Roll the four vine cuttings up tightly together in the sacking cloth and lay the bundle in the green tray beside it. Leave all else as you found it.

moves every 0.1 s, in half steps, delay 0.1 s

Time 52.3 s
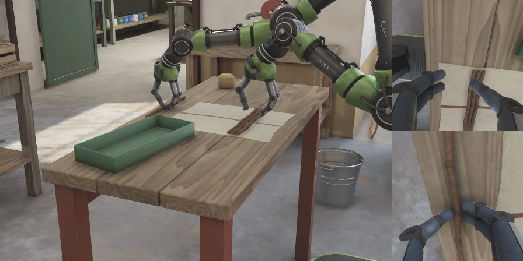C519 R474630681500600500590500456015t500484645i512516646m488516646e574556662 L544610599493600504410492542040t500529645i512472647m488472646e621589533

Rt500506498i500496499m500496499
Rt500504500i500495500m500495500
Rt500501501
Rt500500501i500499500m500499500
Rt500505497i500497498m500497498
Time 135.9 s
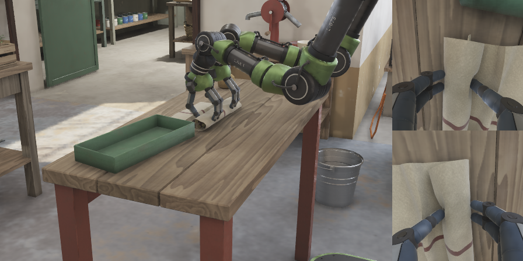C519 R524627670524596489587473459044t500469646i512530647m488530647e610585657 L509628636524596488413527541039t500528645i512471647m488471646e574586578

R489496504496500494500 L489496506497500492500t500503500
R489496504496500494500 L489496506497500492500
R489496504496500494500i500499500 L489494506496500494500
R489496506496500494500 L490496507496500494500
R490496507496500494500 L491496505
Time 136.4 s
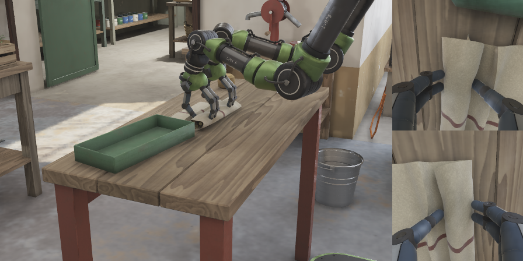C519 R522627670529595487586469460044t500469646i512530647m488530647e605583659 L506627637529595486414532540043t500531645i512470647m488470646e569583581

R494498504498500495500 L491498505498500495500
R497498503
R497498501 L497498501
hold
L500498500
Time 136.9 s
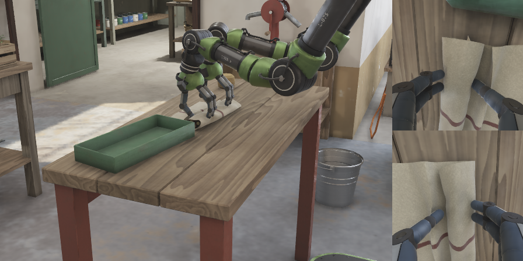C519 R521626671531594486585466460044t500469646i512530647m488530647e603581659 L505627637531594485415535540043t500531645i512470647m488470646e567582582

hold
hold
hold
R503498499498500495500 L503498499497500497500
R503498499495500491500t500498500i500502500m500502500 L503498499495500491500t500502500i500498500m500498500
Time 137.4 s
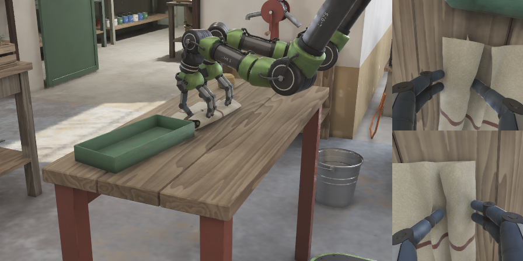C519 R521626671533593485584464460044t500469646i512530647m488530647e602581659 L505627637532593484416536540043t500531645i512470647m488470646e567582583

R503496499493500486500 L502498501493500486500
R503496497492500483500t500499500 L503496499492500483500
R506496496491500481500 L503496497492500483500
R510496493492500483500 L509496495492500483500
R514496493493500486500 L511494494493500486500
